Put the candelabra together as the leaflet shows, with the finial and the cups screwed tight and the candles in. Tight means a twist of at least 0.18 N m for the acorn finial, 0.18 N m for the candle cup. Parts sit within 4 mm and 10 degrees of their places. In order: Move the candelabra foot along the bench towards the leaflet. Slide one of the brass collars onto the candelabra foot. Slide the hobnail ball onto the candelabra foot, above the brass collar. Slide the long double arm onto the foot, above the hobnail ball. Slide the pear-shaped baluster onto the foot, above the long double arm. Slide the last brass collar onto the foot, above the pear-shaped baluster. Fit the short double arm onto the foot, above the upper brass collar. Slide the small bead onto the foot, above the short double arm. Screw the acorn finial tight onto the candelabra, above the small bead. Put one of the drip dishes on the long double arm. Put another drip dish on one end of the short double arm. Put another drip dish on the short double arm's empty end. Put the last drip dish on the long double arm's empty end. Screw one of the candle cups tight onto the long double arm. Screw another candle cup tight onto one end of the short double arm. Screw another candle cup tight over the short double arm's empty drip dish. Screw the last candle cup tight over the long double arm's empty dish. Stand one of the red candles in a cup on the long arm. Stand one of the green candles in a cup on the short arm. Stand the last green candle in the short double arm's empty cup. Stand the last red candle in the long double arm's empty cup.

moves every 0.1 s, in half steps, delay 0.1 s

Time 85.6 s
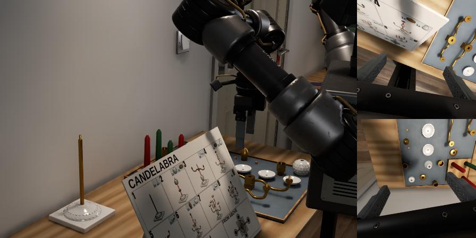C517 R540593679500600500466500406110e603514664 L544613567500600500534500594110e511527517

hold
R500496500 L500498500
R500490500e500490500 L500490500e500490500
R500480500e500480500 L500480500e500480500
R501470498e502468501 L501470498e500468500
R501460498e500462500 L501462498e500462500
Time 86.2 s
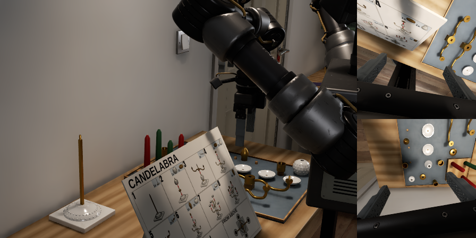C517 R540591679500600500466500406110e603512664 L544611568500600500534500594110e511525517

R501450498e500454497 L501452498e501454498
R498444499e500450494 L500444500e502450494
R498448499e500452497 L498448499e503452497
R500452500e498454499 L498450499e501454498
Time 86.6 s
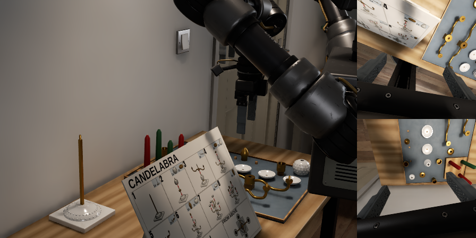C517 R540582679500600500466500406110e603503664 L544602568500600500534500594110e511517516

R500458500e500456503 L500458500e499456502
R500454500e500454500 L500454500e500454500
R500456500e500456500 L500456500e500456500
R500456500e500456500 L500456500e500456500
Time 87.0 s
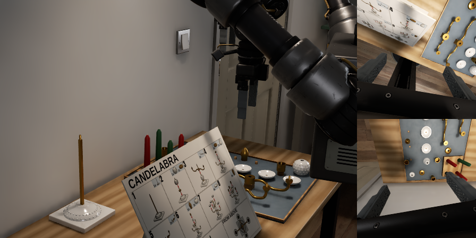C517 R540572679500600500466500406110e603494664 L544593567500600500534500594110e511507516

R501456498e500456500 L501456498e500456500
R500456500e502456501 L500456500e500456500
R500454500e500456500 L500454500e500454500
R500456500e500456500 L500456500e500456500
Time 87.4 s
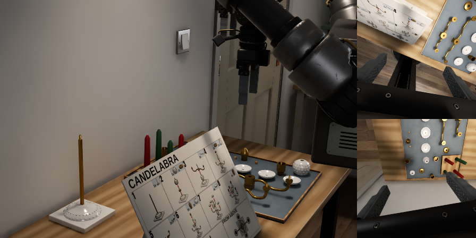C517 R540563679500600500466500406110e603485663 L544584567500600500534500594110e511498516

R500454500e500454500 L500454500e500456500
R501456498e500456500 L501458498e499456502
R500454500e500456500 L501456498e500456500
R500458500e500458500 L500458500e500458500
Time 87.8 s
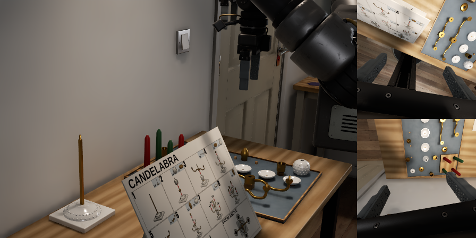C517 R540554679500600500466500406110e603476663 L544575568500600500534500594110e511490516

R500458500e500458500 L500456500e500456500
R501458498e500456500 L500458500e500456500
R500456500e500456500 L500456500e500456500
R500454500e500456500 L500454500e500456500
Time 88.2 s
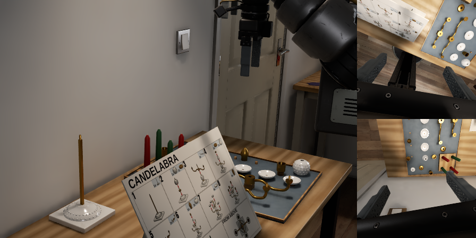C517 R540546679500600500466500406110e603468663 L544566568500600500534500594110e511481516

R500458500e499458502 L501456498e500458500
R500458497e499458502 L500460497e499458502
R501458498e500456503 L498460499e499458502
R500460500e500456503 L500462500e497458503
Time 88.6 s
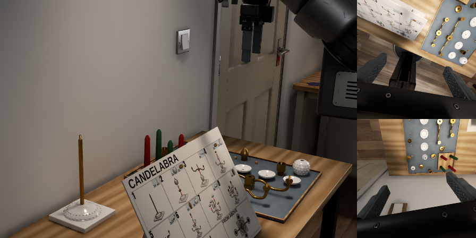C517 R540537679500600500466500406110e603459664 L544558567500600500534500594110e511472516

R500468500e500462506 L500468500e496464505
R500480500e499474504 L500478500e497476503
R500490500
L500496500
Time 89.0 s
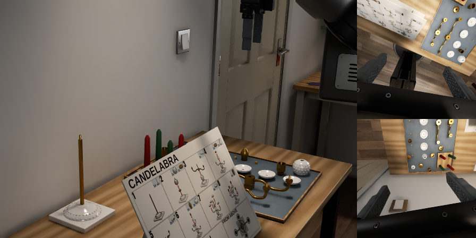C517 R540531679500600500466500406110e603452665 L544551567500600500534500594110e511465517

hold
hold
hold
B500500503
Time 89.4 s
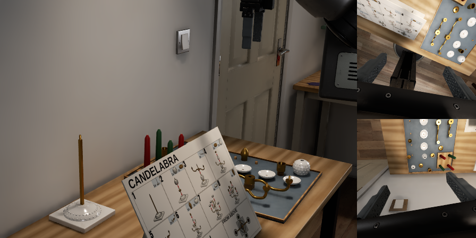C517 R540530679500600500466500406110e603451664 L544551567500600500534500594110e511465517

B500500515
B500500533
R495500496 B500500550
R493498490 L496500493 B500500560
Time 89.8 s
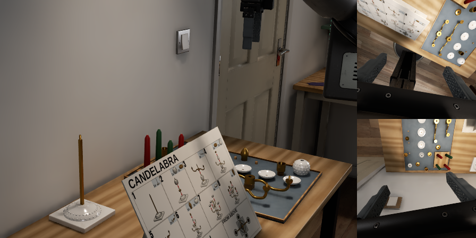C517 R532531675500600500472500404110e597451664 L543551564500600500528500596110e512465512

B500500564
B500500560
B500500549
B500500532
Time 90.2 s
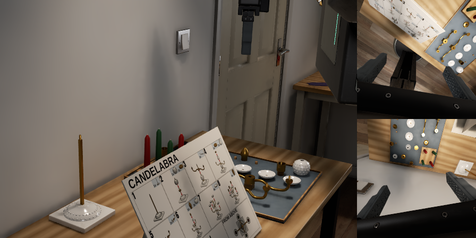C517 R508530656500600500489500401110e575451658 L538551549500600500510500599110e517465494

R506500508 B500500513
hold
hold
R501500502
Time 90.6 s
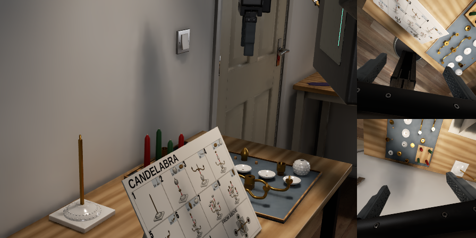C517 R504530653500600500493500400110e568451655 L538551546500600500507500600110e520465488

hold
hold
hold
hold
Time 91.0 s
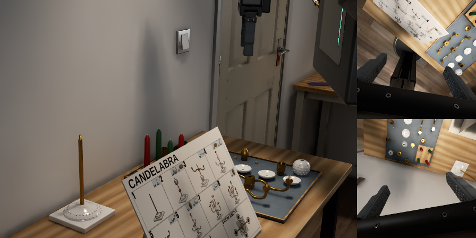C517 R504530653500600500493500400110e568451656 L538551546500600500507500600110e520465488

hold
L485500488500494500500
L467500469500486500500
L446500440500474500500
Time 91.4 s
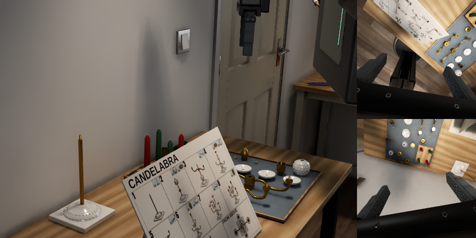C517 R504530653500600500493500400110e568451656 L536551545500600500504500600110e520465488

L432498416500464500500e499490407
L423498395500456500500e505488389
L428498384500454500500e506498379
L438502378500452500500e506512376
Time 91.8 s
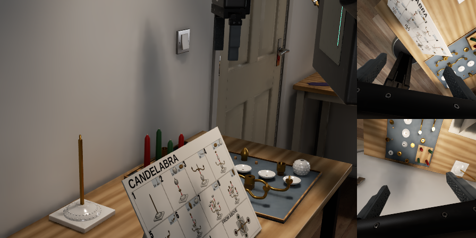C517 R504530653500600500493500400110e568451656 L523551528500600500479500598110e519464471

L444502372498452501500e525498378
L453500368498450501500e537496379
L460496368498450501500e541504381
L469498367500450500500e551502389
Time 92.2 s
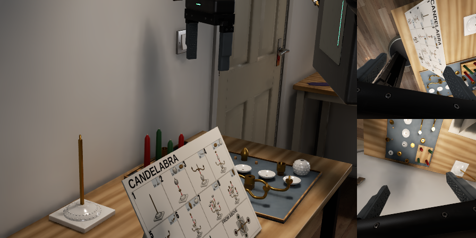C517 R504530653500600500493500400110e568451656 L512551502500600500447500585110e523465446

L474500371500452500500e556502400
L482500382498456501500e551508411
L489500400498462501500e542516426
L494498430498474501500e535508451
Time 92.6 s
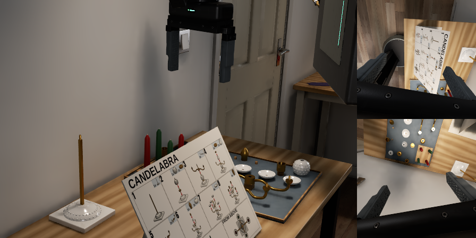C517 R504530652500600500493500400110e568451656 L507551478500600501423500564110e533467425

L498500453498484501500e526502471
L500498478497492499500e512496489
Le504496499
hold
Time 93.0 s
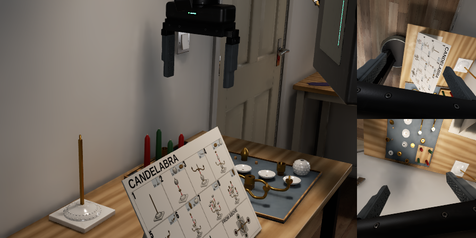C517 R504530653500600500493500400110e568451656 L507551469500600500417500555110e538468417

hold
hold
hold
R502498503
R506496513499500503500
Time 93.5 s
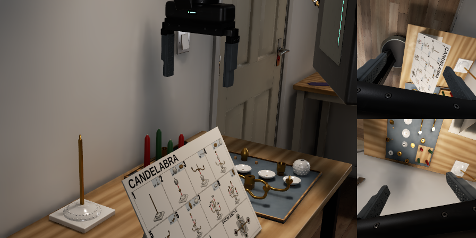C517 R504530653500600500493500400110e568451656 L507551469500600500417500555110e538468417

R510494522496498505500
R517494532494498506500 L501500502
R521494539493496507500
R525494546492496510500
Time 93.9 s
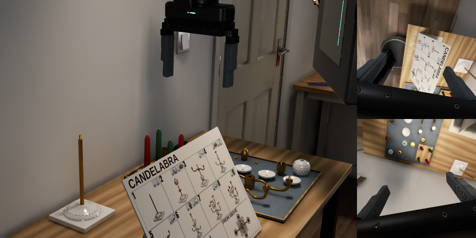C517 R506529656497600498494498400110e572452659 L507551469500600500417500555110e538468417

R531496551492494513500
R535500553490494514500
R539506556488492515500
R539514556487488516500
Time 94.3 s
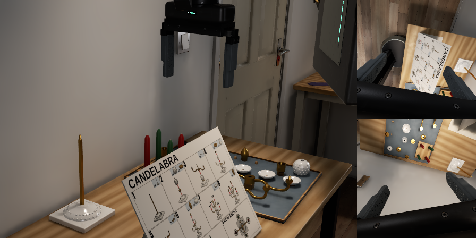C517 R511529666489599492498491400110e583456667 L507551469500600500417500555110e538468417

R540524553485486517500
R538534547484484520500
R534542537483480521500
R529552526482476524500
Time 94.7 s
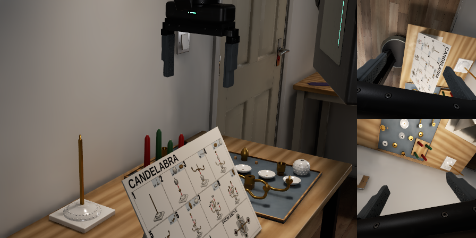C517 R519533677479596480509481402110e597467679 L507551469500600500417500555110e538468417

R519562511481472525500
R507570496481468529500
R493574478482464531500e523622545
R478574457483460533500e504630538
